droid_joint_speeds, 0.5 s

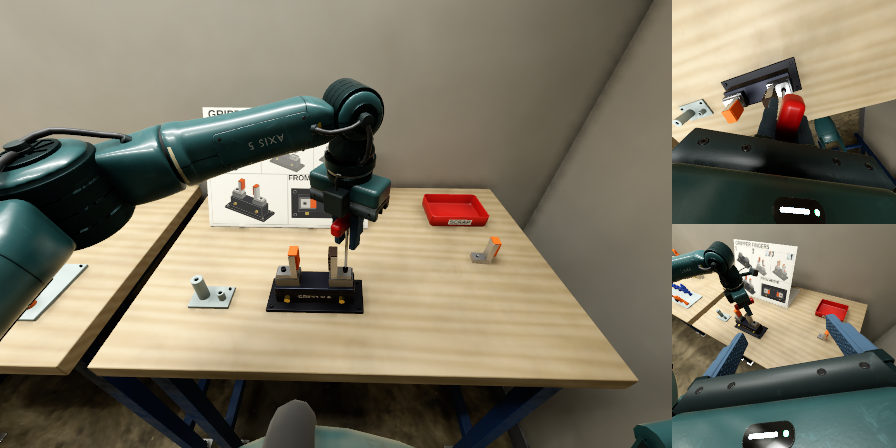R joints 116 121 -55 139 -55 72 -1, 263 -337 382, 82 36 -45, 45 -89 10, 110. L joints 94 0 -84 75 -88 97 36, 452 -75 160, 1 0 -100, -64 -77 0, 17. Torso joints 370. Base. Head -8 39. Camera 114 -11 469, 77 -10 -63, -13 -99 0

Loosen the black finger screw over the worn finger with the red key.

[0.00, 0.00, 0.00, 0.00, 0.00, 0.00, 0.00, 0.00, -0.01, -0.01, 0.01, 0.00, -0.01, 0.02, -2.06, 1.00, 0.000, 0.000, 0.000, 0.000, 0.00, 0.00]
